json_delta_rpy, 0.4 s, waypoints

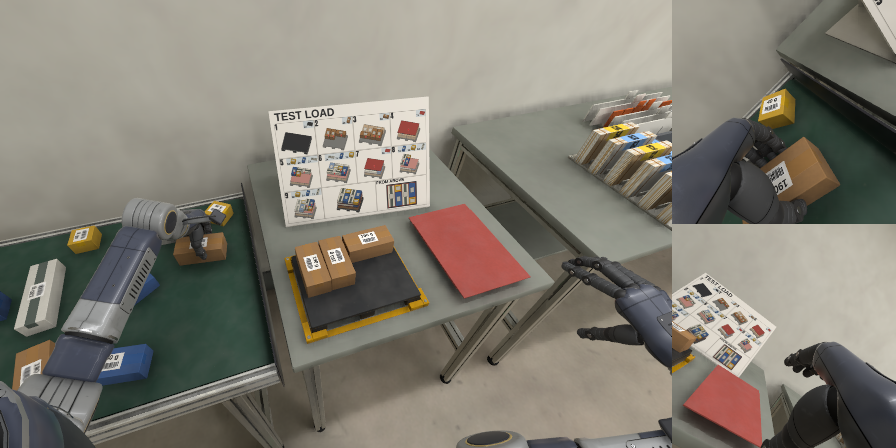R 431 -358 171, 64 30 -71, 64 30 71, 96, tips 15 -12 123, 21 106 124, 4 106 125, -13 107 122, -28 104 102. L 571 396 37, 0 0 -100, -96 -26 0, 49, tips 16 -14 124, 21 -78 125, 4 -78 125, -13 -78 121, -27 -78 110. Base. Camera 113 10 642, 68 8 -73, 12 -99 0

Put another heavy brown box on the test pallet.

{"right": {"position": {"x": -0.1, "y": -0.1, "z": 0.0}, "thumb": {"thumb_x": 0.0, "thumb_y": 0.1, "thumb_z": 0.0}, "index": {"index_x": 0.0, "index_y": -0.1, "index_z": 0.0}, "middle": {"middle_x": 0.0, "middle_y": -0.1, "middle_z": 0.0}, "ring": {"ring_x": 0.0, "ring_y": -0.1, "ring_z": 0.0}}, "left": {"position": {"x": -0.1, "y": -0.5, "z": 15.2}, "rotation": {"roll": 0.0, "pitch": 0.1, "yaw": 0.0}, "grip": 0.37, "thumb": {"thumb_x": -2.1, "thumb_y": -6.9, "thumb_z": -1.0}, "index": {"index_x": 0.0, "index_y": 5.5, "index_z": -0.5}, "middle": {"middle_x": -0.1, "middle_y": 2.0, "middle_z": 0.0}, "ring": {"ring_x": 0.1, "ring_y": 1.5, "ring_z": 0.1}, "little": {"little_x": -0.2, "little_y": -1.3, "little_z": 0.0}}}
